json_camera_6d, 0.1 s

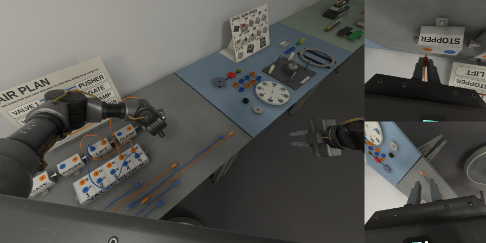R 399 62 584, -23 15 96, 6 99 -14, 22. L -162 -47 859, -26 -28 93, -95 25 -19, 11. Base. Camera 753, 0 -59 -81
{"right": {"position": [0.399, 0.062, 0.584], "rotation": [0.973, -0.024, 0.231, 0.057, 0.989, -0.136], "gripper": 0.022}, "left": {"position": [-0.162, -0.047, 0.859], "rotation": [0.182, 0.926, 0.329, -0.949, 0.254, -0.189], "gripper": 0.011}, "base": [0.000, 0.000, 0.000]}

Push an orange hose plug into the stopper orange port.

{"right": {"position": [0.399, 0.061, 0.584], "rotation": [0.973, -0.024, 0.231, 0.057, 0.989, -0.135], "gripper": 0.022}, "left": {"position": [-0.162, -0.044, 0.861], "rotation": [0.182, 0.926, 0.329, -0.949, 0.254, -0.188], "gripper": 0.000}, "base": [0.000, 0.000, 0.000]}
